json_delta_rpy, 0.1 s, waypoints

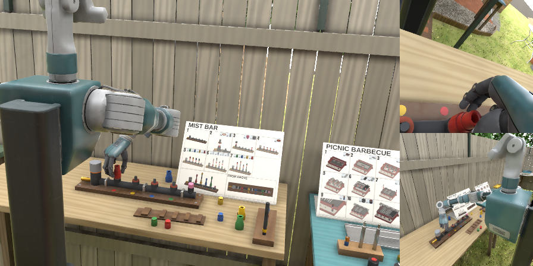R 524 65 85, 0 1 -100, -87 50 1, 36, tips 15 21 124, 24 73 126, 7 72 125, -10 40 66, -21 39 59. Base. Camera -869 -568 745, 93 20 -30, 22 -97 5

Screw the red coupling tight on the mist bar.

{"arm": {"rotation": {"roll": -0.3, "pitch": -0.1, "yaw": -0.4}, "grip": 0.36, "thumb": {"thumb_x": 0.0, "thumb_y": 2.6, "thumb_z": 0.0}, "index": {"index_x": 0.0, "index_y": -3.0, "index_z": 0.0}, "middle": {"middle_x": 0.0, "middle_y": -2.6, "middle_z": 0.0}, "ring": {"ring_x": -0.1, "ring_y": -0.2, "ring_z": -0.6}, "little": {"little_x": 0.2, "little_y": 0.0, "little_z": 0.0}}, "base": {"forward": -0.1, "left": -0.5, "turn_left": 0.0}}
